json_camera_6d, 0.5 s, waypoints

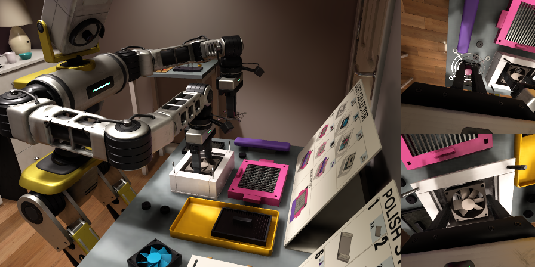R 7 87 982, 6 90 43, -35 42 -84, 79. L 100 -69 1094, 5 90 43, -36 41 -84, 16. Base. Camera 1351, -6 -90 -43
{"right": {"position": [0.007, 0.087, 0.982], "rotation": [0.936, 0.099, -0.337, -0.346, 0.418, -0.840], "gripper": 0.079}, "left": {"position": [0.100, -0.069, 1.094], "rotation": [0.933, 0.108, -0.344, -0.356, 0.415, -0.837], "gripper": 0.016}, "base": [0.000, 0.000, 0.000]}

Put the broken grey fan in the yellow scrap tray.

{"right": {"position": [0.007, 0.073, 0.974], "rotation": [0.937, 0.100, -0.336, -0.346, 0.418, -0.840], "gripper": 0.074}, "left": {"position": [0.100, -0.069, 1.094], "rotation": [0.933, 0.107, -0.344, -0.356, 0.415, -0.837], "gripper": 0.011}, "base": [0.000, 0.000, 0.000]}
